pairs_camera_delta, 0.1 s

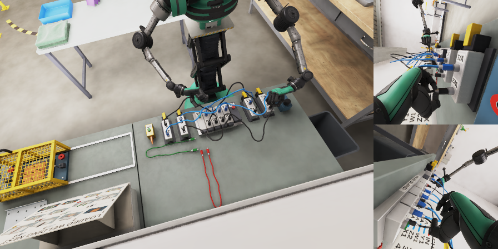R 96 -112 1031, 48 83 -28, 87 -48 7, 10, tips 17 29 106, 18 65 107, 6 43 74, -10 40 66, -21 39 59. L 479 -101 1015, -24 91 35, 97 23 6, 0, tips 14 -35 108, 20 -50 106, 6 -45 63, -10 -43 55, -22 -42 50. Base. Camera 992, -9 -45 -89

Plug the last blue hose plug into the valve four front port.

R: position x=+0 y=+0 z=+0 grip=-1 thumb thumb_x=+0 thumb_y=+0 thumb_z=+0 index index_x=+0 index_y=+0 index_z=+0 middle middle_x=+0 middle_y=+0 middle_z=+0 ring ring_x=+0 ring_y=+0 ring_z=+0 little little_x=+0 little_y=+0 little_z=-1 | L: position x=+1 y=+3 z=+14 rotation rx=+0.6 ry=+0.3 rz=-0.1 thumb thumb_x=+6 thumb_y=-20 thumb_z=-12 index index_x=+3 index_y=+13 index_z=-8 middle middle_x=+0 middle_y=+0 middle_z=+0 ring ring_x=+0 ring_y=+1 ring_z=+0 little little_x=+0 little_y=+0 little_z=+0 | base forward=+0 left=+0 turn_left=+0.0
